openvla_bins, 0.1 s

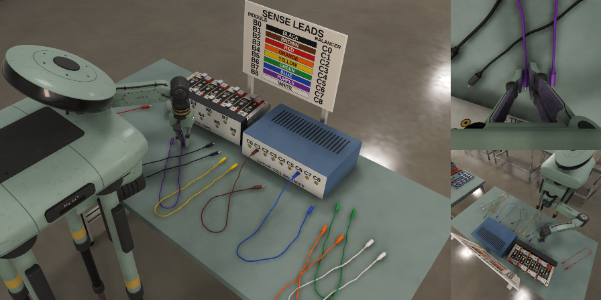R -161 -32 1719, 0 75 67, -98 -12 13, 10. Base. Camera 1138, 0 -75 -67

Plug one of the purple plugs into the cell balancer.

134 123 116 128 129 130 0 128 128 128
